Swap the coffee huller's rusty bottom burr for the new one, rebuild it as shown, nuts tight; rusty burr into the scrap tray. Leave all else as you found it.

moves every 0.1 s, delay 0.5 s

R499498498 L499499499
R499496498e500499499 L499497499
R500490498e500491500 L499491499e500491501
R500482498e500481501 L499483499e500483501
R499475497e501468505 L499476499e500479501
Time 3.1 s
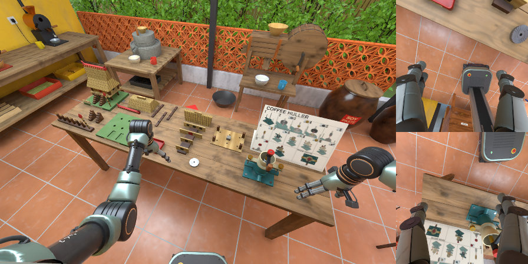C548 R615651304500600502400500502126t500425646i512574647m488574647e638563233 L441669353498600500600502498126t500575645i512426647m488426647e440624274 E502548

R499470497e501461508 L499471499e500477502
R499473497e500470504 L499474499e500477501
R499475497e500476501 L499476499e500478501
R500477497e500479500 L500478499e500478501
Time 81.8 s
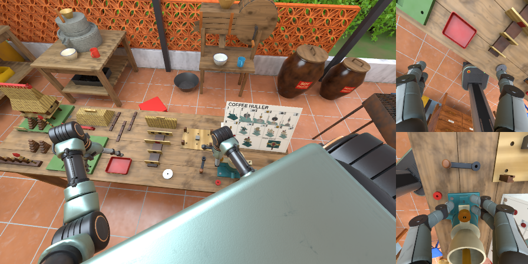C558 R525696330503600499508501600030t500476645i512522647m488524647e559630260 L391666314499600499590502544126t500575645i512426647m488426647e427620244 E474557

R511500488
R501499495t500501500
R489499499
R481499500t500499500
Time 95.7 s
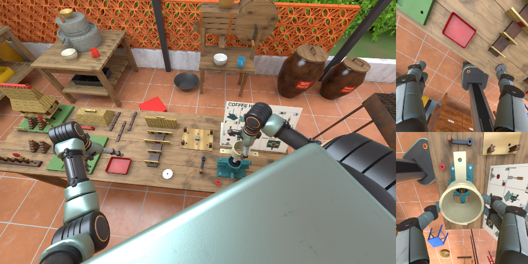C558 R550661327503600499509501600069t500455645i512541646m488540647e607605275 L390666314499600499590502544126t500575645i512426647m488426647e426620244 E474557

hold
hold
R505495511
R513494523501499500500
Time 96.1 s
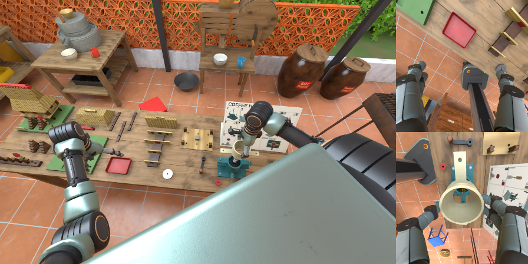C558 R550659327503600499509501600069t500455645i512541646m488540647e608604276 L390666314499600499590502544126t500575645i512426647m488426647e426620244 E474557

R525500529500498500500
R535508529500497500500
R542518522500497500500
R545526512501497500500
R546530504501497500500
R545530499501497500500
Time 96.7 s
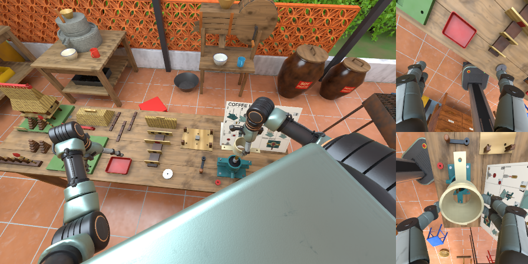C558 R553658332503600499508500600069t500455645i512541646m488540647e610601280 L391666314499600499590502544126t500575645i512426647m488426647e426620245 E474557

R544530494
R542529490500498500500
R540531489500497500500
R540534489500497499500
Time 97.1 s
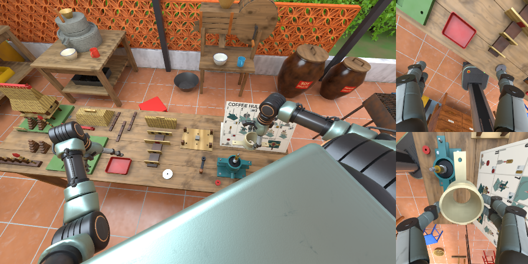C558 R570666342503600499504501600069t500455645i512541646m488540647e618586285 L390666314499600499590502544126t500575645i512426647m488426647e426620244 E474557

R538534488501497500500
R537533487501497500500
R539532486500497499500
R539529488500497499500
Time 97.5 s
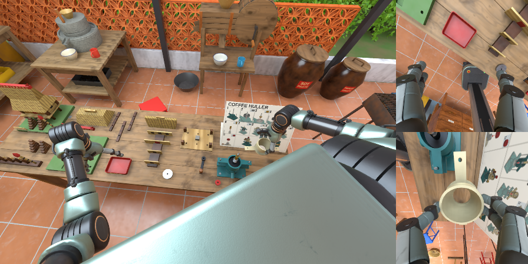C558 R589680341502600499500501600069t500455645i512541646m488540647e621581283 L390666314499600499590502544126t500575645i512426647m488426647e426620244 E474557

R537528486
R534527484501498500500
R527521485
R520514490500498499500
